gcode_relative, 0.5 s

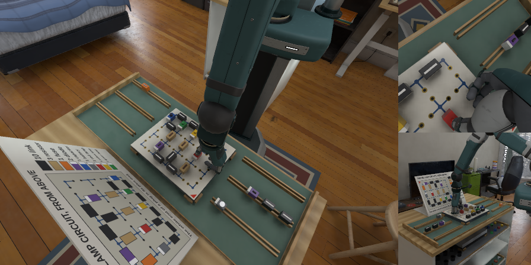R 521 -23 70, -9 -60 -80, 12 79 -60, 20, tips 14 40 124, 23 75 99, 5 76 103. Base. Camera 785 68 599, -53 -20 -83, -43 90 5

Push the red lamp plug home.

G91 G1 X0.4 Y-2.6 Z-1.3 A0.0 B0.0 C0.0 S4.3
M100 (thumb) 1.7 8.2 -3.2
